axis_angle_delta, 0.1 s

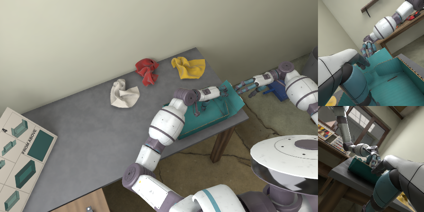R 707 -312 767, 0 68 -73, -1 73 68, 119, tips 21 -14 152, 30 127 154, 6 130 155. L 700 -122 788, 8 -37 -93, -17 91 -38, 119, tips 21 17 150, 29 -132 153, 6 -133 153. Base. Camera 47 354 2007, 51 -12 -85, -29 -96 -4

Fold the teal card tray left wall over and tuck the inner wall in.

right position: 0.1 0.0 -0.1; rotation: 0.51 0.86 -0.04 0.1; thumb: 0.0 0.1 0.1; index: 0.0 0.4 -0.1; middle: 0.0 0.0 0.0
left position: -0.2 -0.1 -1.0; rotation: 0.67 0.05 -0.74 2.8; thumb: 0.1 -0.3 0.1; index: 0.0 0.2 0.1; middle: 0.0 0.1 0.1
base: 0.0 0.0 0.0
